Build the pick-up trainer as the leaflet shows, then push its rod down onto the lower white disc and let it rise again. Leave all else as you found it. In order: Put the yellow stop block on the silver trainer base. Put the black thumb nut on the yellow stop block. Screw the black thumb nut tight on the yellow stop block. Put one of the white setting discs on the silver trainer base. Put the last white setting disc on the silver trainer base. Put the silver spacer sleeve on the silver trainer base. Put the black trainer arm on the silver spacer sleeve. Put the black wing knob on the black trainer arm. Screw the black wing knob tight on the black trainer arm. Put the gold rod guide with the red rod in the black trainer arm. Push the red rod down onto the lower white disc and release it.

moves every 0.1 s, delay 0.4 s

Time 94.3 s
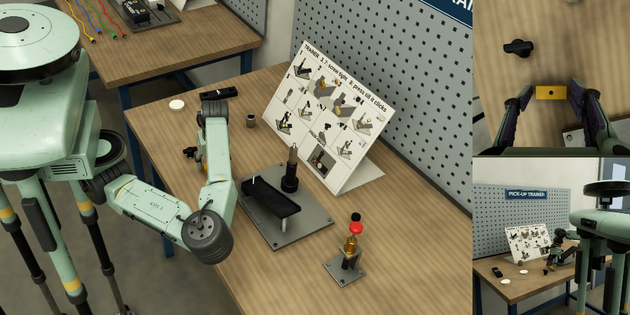C543 R484747509493597525596500527066e488701405

hold
hold
hold
hold
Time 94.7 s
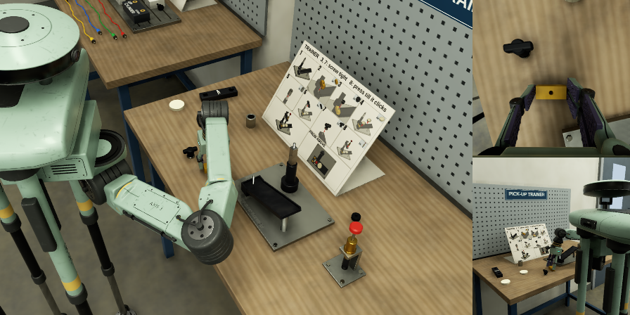C543 R484747509493597525596500527054e488701405

hold
hold
R501494499
R502486498500499500500
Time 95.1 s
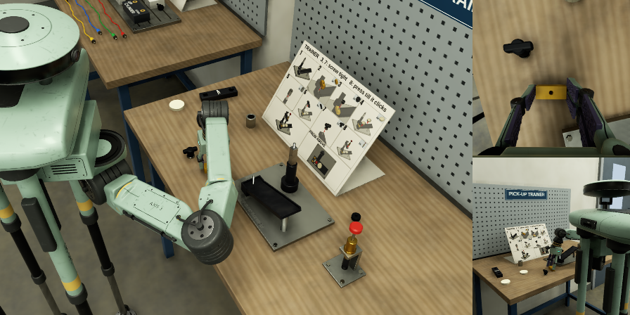C543 R484747509493597525596500527054e488701405

R507476494500497500500
R514470489500496500500
R523467483500495500500
R529469478500494500500
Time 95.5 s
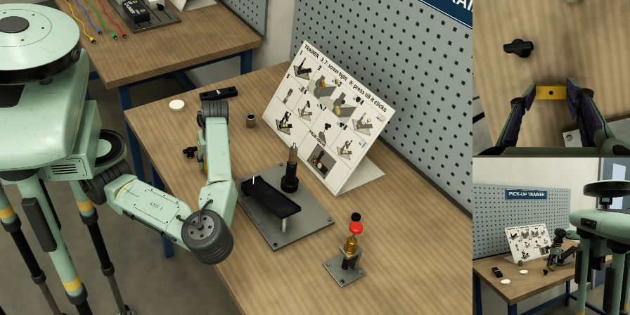C543 R485745509493597525596500527054e487700405

R534473475500493500500
R537478473499492500500
R538484472499492500500
R538488472499493500500e492490494
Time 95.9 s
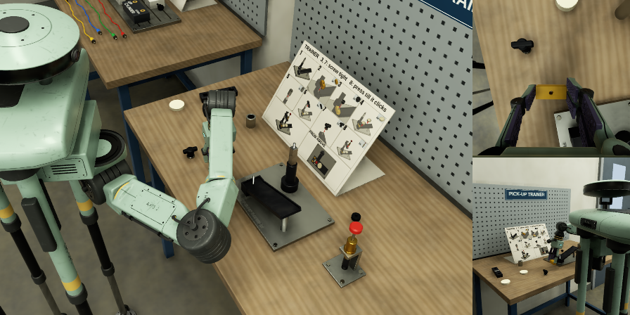C543 R491733504492597525594500533054e485699402

R533495475500494499500e491489494
R526501480499496499500
R515506489500497499500
R508507495
